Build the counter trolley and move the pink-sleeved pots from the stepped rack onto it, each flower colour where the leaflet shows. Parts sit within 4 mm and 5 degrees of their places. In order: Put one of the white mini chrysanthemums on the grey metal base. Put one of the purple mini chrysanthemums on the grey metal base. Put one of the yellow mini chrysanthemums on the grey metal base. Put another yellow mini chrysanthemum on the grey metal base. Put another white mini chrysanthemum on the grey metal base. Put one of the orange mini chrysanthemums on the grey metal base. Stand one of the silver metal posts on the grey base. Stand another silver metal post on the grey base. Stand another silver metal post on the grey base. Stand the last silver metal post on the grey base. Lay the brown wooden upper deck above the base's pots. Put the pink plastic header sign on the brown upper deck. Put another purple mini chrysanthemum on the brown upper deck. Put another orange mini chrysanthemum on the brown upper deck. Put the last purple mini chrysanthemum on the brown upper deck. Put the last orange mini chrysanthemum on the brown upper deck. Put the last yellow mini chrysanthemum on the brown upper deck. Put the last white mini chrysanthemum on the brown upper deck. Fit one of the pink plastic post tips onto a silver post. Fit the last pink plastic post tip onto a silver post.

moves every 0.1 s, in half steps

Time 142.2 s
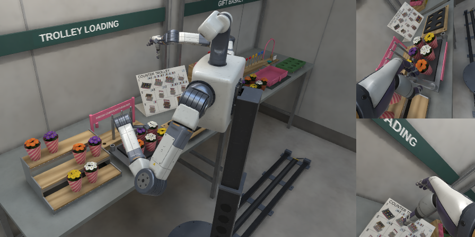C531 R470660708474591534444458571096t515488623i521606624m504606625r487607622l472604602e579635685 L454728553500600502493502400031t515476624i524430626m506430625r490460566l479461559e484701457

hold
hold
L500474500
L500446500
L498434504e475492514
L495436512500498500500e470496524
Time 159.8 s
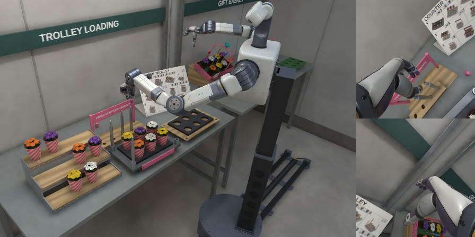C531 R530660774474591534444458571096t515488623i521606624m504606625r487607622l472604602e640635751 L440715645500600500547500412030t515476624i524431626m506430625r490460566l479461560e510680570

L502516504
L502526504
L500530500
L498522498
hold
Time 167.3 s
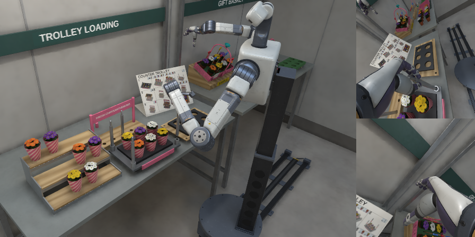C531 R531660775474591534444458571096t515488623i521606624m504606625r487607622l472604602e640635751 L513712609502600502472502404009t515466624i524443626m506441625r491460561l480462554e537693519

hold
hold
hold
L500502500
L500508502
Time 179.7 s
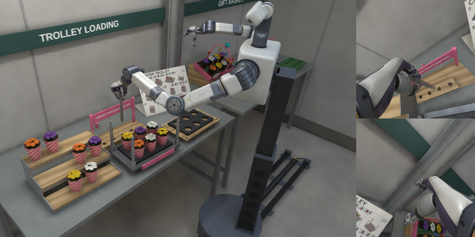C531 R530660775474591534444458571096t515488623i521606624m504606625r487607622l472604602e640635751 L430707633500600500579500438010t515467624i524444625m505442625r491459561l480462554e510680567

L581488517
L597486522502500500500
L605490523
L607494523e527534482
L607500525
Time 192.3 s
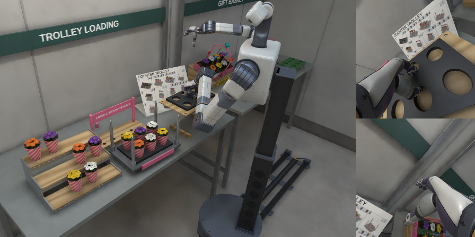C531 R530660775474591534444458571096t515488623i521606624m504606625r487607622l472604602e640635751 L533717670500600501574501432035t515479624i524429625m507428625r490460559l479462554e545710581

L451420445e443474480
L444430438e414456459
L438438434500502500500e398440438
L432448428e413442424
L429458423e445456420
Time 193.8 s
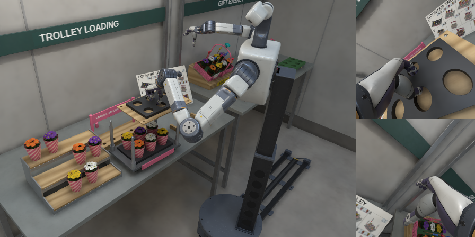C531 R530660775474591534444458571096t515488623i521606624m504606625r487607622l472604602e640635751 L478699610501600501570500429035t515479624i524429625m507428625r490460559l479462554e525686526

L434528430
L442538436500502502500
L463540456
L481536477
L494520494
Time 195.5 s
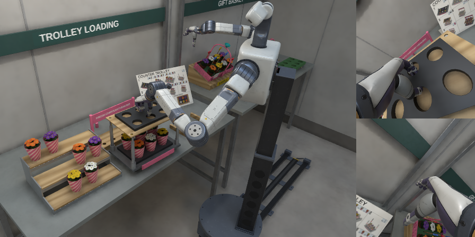C531 R530660775474591534444458571096t515488623i521606624m504606625r487607622l472604602e640635751 L467709598500600501570501428035t514479624i524429625m507428625r490460559l479462554e530684517

L502504500498498500500
L504506502498496502500
L502506502
L502508500
L502508500
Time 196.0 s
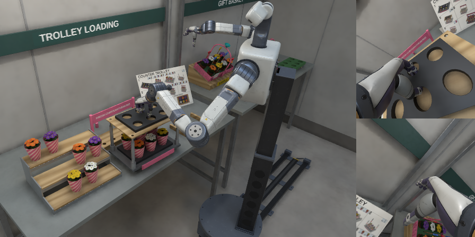C531 R530660775474591534444458571096t515488623i521606624m504606625r487607622l472604602e640635751 L467712598499600500571501430035t514479624i524429625m507428625r490460559l479462554e531685517

L502510500
L502508500
L500508500
L500508500
L502508500
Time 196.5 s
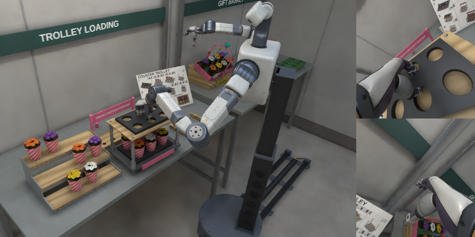C531 R530660775474591534444458571096t515488623i521606624m504606625r487607622l472604602e640635752 L467715598499600500571501430035t514479624i524429625m507428625r490460559l479462554e532686517

L502508500
L502508500
L500508500
L500508500
L502508500
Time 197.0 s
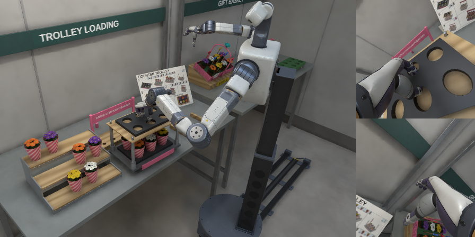C531 R530660775474591534444458571096t515488623i521606624m504606625r487607622l472604602e640635752 L467718599499600500571501430035t514479624i524429625m507428625r490460559l479462554e533687517

L502508500
L502508500
L500506498
L500502500
L500500500
hold
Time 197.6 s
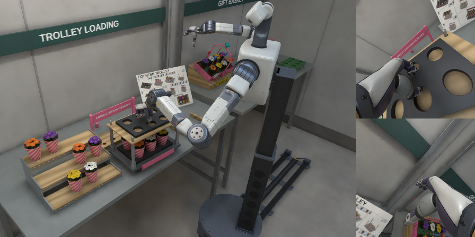C531 R531660775474591534444458571096t515488623i521606624m504606625r487607622l472604602e640635752 L467721598499600500571501430035t514479624i524429625m507428625r490460559l479462554e534688517

hold
L500502500t501482496i499509498m500508498l500501500
Lt500497500i500502500m500502500l500500501
Lt500502500i500498500m500498500l500499500
Lt500503500i500496500m500496500l500499500
Lt500507500i500492500m500492500r500500501l501500501
L500500500t501509500i500491500m500491500r500500503l500500503
Lt501506500i500494500m500495500r500500504
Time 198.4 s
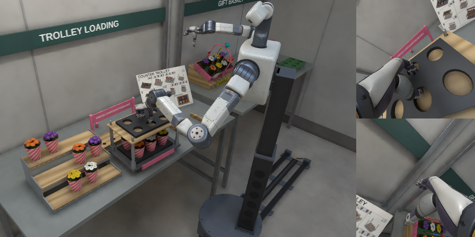C531 R530660775474591534444458571096t515488623i521606624m504606625r487607622l472604602e640635752 L467721598499600500571501430051t514486625i524421626m507420626r490460560l479462555e534688517

Li500498500r500500504l500499503
Lt500499500l501500502
Lr500500502l501500502
Lr500500502
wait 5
L500502500
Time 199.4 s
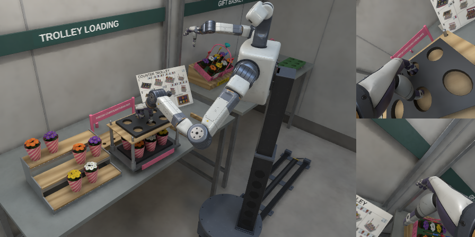C531 R531660775474591534444458571096t515488623i521606624m504606625r487607622l472604602e640635752 L467721599499600500571501430054t515488624i524418626m507418626r490460566l479461559e534688517

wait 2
L500500500
L500498500
L500480500
L500458500
L497448512
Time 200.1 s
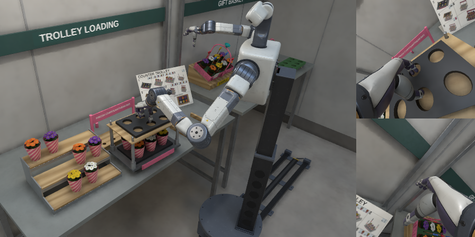C531 R530660775474591534444458571096t515488623i521606624m504606625r487607622l472604602e640635751 L467718599499600500571501430054t515488624i524418626m507418626r490460566l479461559e533687517

L494452530500498500500
L488460557500496500500
L483470583500494500500
L480478599500492498500
L480486603500492498500
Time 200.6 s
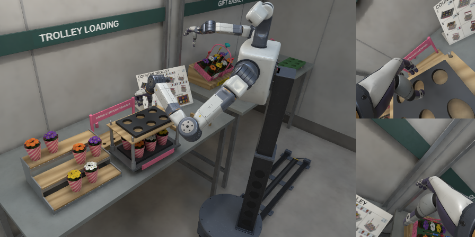C531 R531660775474591534444458571096t515488623i521606624m504606625r487607622l472604602e640635752 L464707615500600500574500433054t515488624i524419626m507418626r490460566l479461559e522688533

L480490601500492500500
L482494601500492502500
L482496601500492502500
L480500603500492500500
L479500605502492500500
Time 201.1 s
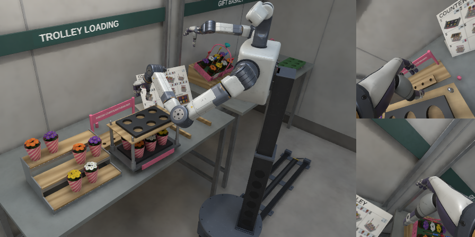C531 R531660775474591534444458571096t515488623i521606624m504606625r487607622l472604602e640635752 L459706642500600500579500438054t515488624i524419626m507418626r490460566l479461559e514687560

L480502603502492502500
L480504603500492502500
L480506601500494500500
L482506597502494500500
L482506591502492502500
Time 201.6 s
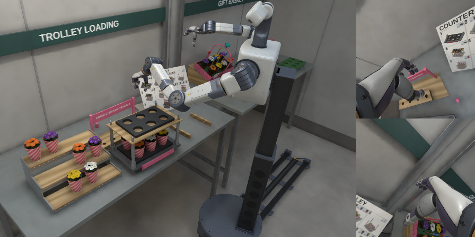C531 R531660775474591534444458571096t515488623i521606624m504606625r487607622l472604602e640635752 L454707669501600500583499444054t515488624i524419626m507418626r490460566l479461559e513680586

L485506575
L489504555502496502500e501464550
L492504530e497474524
hold
hold
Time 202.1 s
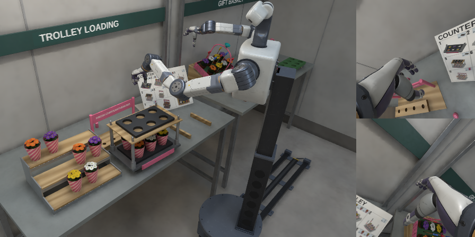C531 R531660775474591534444458571096t515488623i521606624m504606625r487607622l472604602e640635752 L451708682500600500584500446054t515488624i524419626m507418626r490460566l479461559e513672598

L500500498
hold
B502504499
B505513496
B508524492
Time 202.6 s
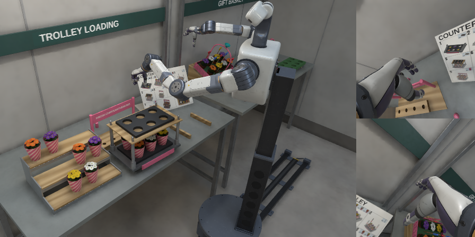C531 R530660774474591533445458572096t515488623i521606624m504606625r487607622l472604602e639635750 L450707682499600500584501446054t515488624i524419626m507418626r490460566l479461559e512673596

B512534489
B515543486
B517550484
B519556482
B519560481
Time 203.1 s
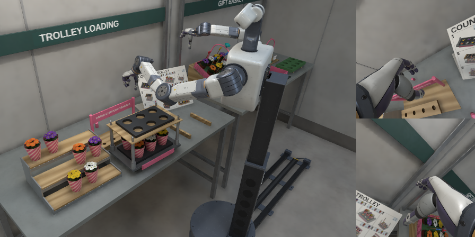C531 R523660761476591535448458574096t515488623i521606624m504606625r487607622l472604602e629635729 L439708672500600501581501442054t515488624i524419626m507418626r490460566l479461559e494673583

B518563480
B517563480
B516559481
B514556482
B512551484
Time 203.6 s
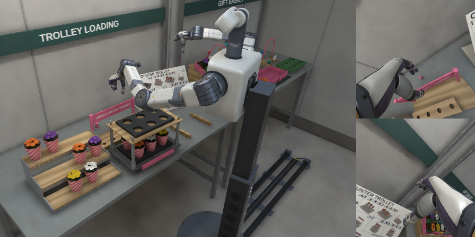C531 R511659738479590537454457578096t515488623i521606624m504606625r487607622l472604602e617635701 L420708656500600501576501436054t515488624i524419626m507418626r490460566l479461559e471673565

B510544486
B507535489
B505526492
B503515495
hold
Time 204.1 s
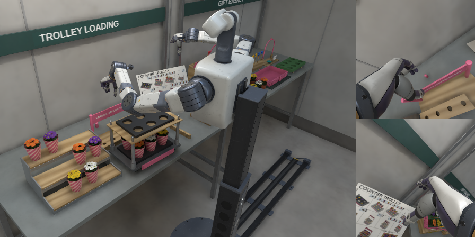C531 R505659727480590538457457580096t515488623i521606624m504606625r487607622l472604602e610635686 L411708649500600501574501433054t515488624i524419626m507418626r490460566l479461559e459673556

hold
hold
hold
hold
hold
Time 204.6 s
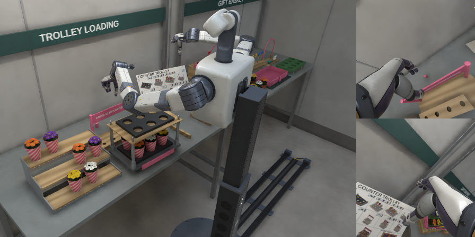C531 R506660728480591537457458580096t515488623i521606624m504606625r487607622l472604602e610635686 L412708650500600501574501433054t515488624i524419626m507418626r490460566l479461559e459673556

hold
hold
hold
hold
hold
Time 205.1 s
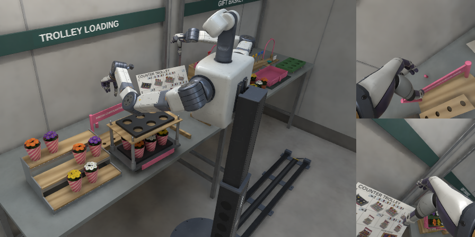C531 R506660728480591537457458580096t515488623i521606624m504606625r487607622l472604602e610635686 L412708650500600501574501433054t515488624i524419626m507418626r490460566l479461559e459673556

R498506498e500508500 L498508498e500508500
R498522498e500522500 L498522498e500522500
R500540500e500536500 L500540500e500538500
R500550502e500544500 L500550502e502546500
R500552502e502546500 L500552502e502546500
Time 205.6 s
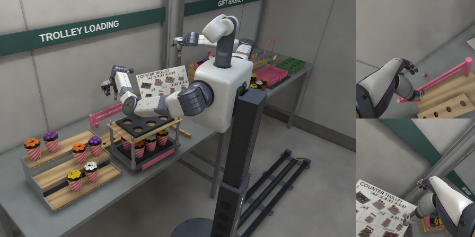C531 R506666727480591538457458580096t515488623i521606624m504606625r487607622l472604602e610642686 L412714650500600501574501433054t515488624i524419626m507418626r490460566l479461559e459680556

R500548500e500542500 L500546502e500542500
R500534500e500540500 L500534500e498540500
R500516500e500530500 L500516498e496526500
hold
hold
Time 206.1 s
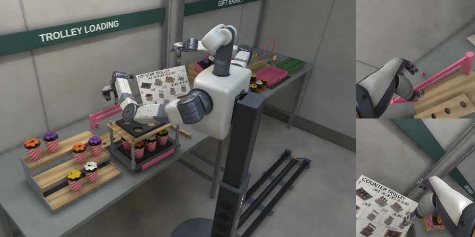C531 R506675728480591538457458580096t515488623i521606624m504606625r487607622l472604602e610650686 L412722650500600501574501433054t515488624i524419626m507418626r490460566l479461559e458688556

hold
hold
hold
Le492492496
Le481478489
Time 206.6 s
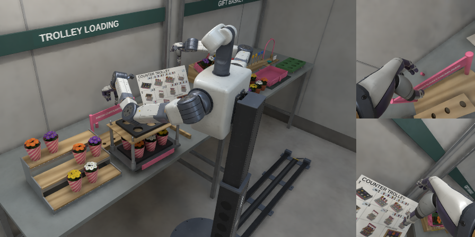C531 R506675728480591538457458580096t515488623i521606624m504606625r487607622l472604602e610650686 L412723650500600501574501433054t515488624i524419626m507418626r490460566l479461559e458687556

Le473468486
Le473466486
L500500500e475464488
Le477460491
Le481462491
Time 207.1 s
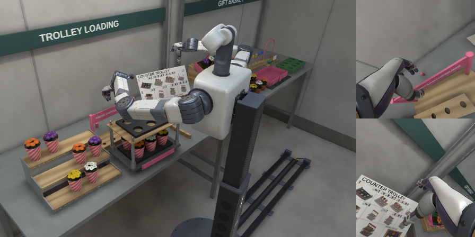C531 R506675728480591538457458580096t515488623i521606624m504606625r487607622l472604602e610650686 L412723650499600501574501433054t515488624i524419626m507418626r490460566l479461559e451678552

Le482460495
Le486466495
hold
hold
L500500500
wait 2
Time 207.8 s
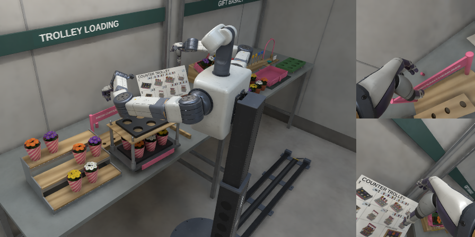C531 R506675728480591538457458580096t515488623i521606624m504606625r487607622l472604602e610650686 L412723650500600501574501433054t515488624i524419626m507418626r490460566l479461559e449672551

L502482502t500488500i500512500m499513500
L506470506498500500500
L506490506t500489500i500512500m500511500
R502500500 L504522502t500497500
L500524500t500497500
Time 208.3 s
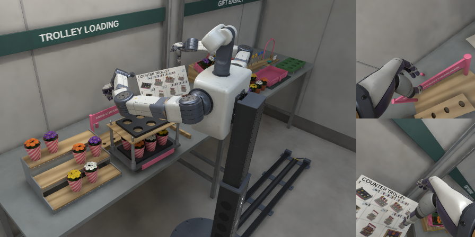C531 R506675728480591538457458580096t515488623i521606624m504606625r487607622l472604602e610650686 L413721651500600500574500433029t515476625i524432626m506432626r490460566l479461559e449671553

Lt500495499i500504499m500504499
Lt500498500i500500499m500500499
Li500499500
L500504500
L500520500
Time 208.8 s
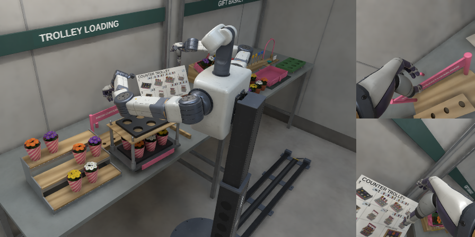C531 R506675728480591538457458580096t515488623i521606624m504606625r487607622l472604602e610650686 L413722651500600500574500433026t515473625i524433625m507432625r490460566l479461559e449672553

L498538500
L498550500
L500554500
L502548500
L502540500e508510504
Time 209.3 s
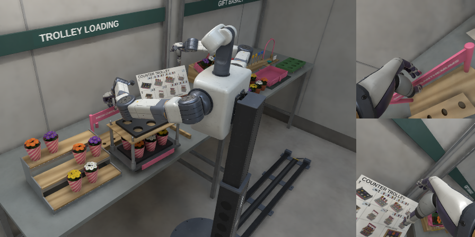C531 R506675728480591538457458580096t515488623i521606624m504606625r487607622l472604602e610650686 L412733651500600500574500433026t515474625i524433626m507432625r490460566l479461559e452677554

L500522500
hold
hold
hold
Lt500494500i500506500m500504501
hold
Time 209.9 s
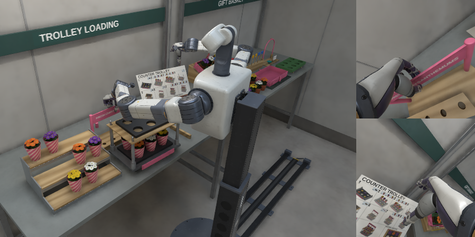C531 R506675728480591538457458580096t515488623i521606624m504606625r487607622l472604602e610650686 L413737651500600500574500433021t515471625i524436626m507434626r490460566l479461559e452677554

Lt500494500i500506500m500505500
Lt500495500i500506500m500506500
Lt500495500i500506500m500506500
Lt500495500i500506500m500506500
Lt500495500i500506500m500506500
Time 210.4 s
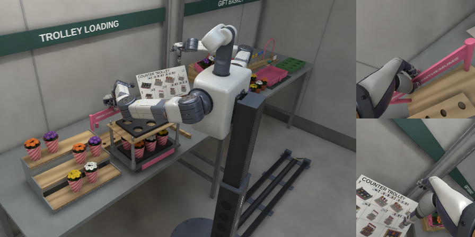C531 R506675728480591538457458580096t515488623i521606624m504606625r487607622l472604602e610650686 L413737651500600500574500433005t515463625i524444626m507443626r490460566l479461559e452677554

Lt500495500m500506500
Lt500498499i499503499m500504499
Lt501490496i498506497m499503497r500500499
Lt502482493i498508496m499506496r500500497l500500498
Lt502477491i498511496m499508495l501500497
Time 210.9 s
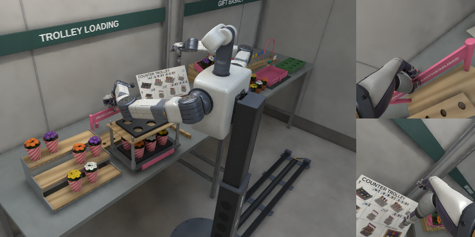C531 R506675728480591538457458580096t515488623i521606624m504606625r487607622l472604602e610650686 L413737651500600500574500433001t515462624i524446626m506446625r490460564l479461558e452677554

Lr500500497
Lt502479492i497511496l501500497
hold
Li497509496l501501498
hold
hold
Lt502480492i497510496
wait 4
